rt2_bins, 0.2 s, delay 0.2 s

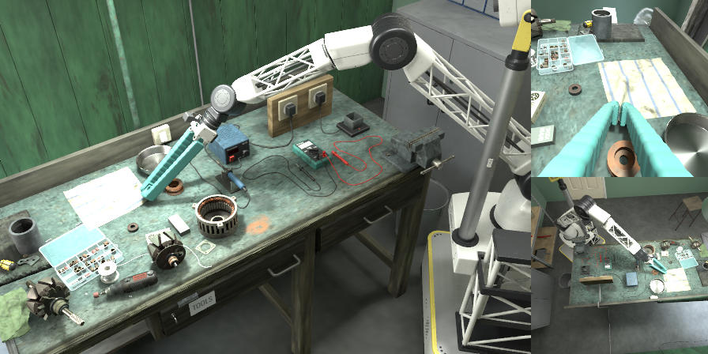R -218 1258 36, -35 63 -69, 87 49 0, 1. Camera -1452 582 1199, 75 17 -64, 20 -98 -3

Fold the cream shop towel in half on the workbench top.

0 129 124 128 128 128 128 255
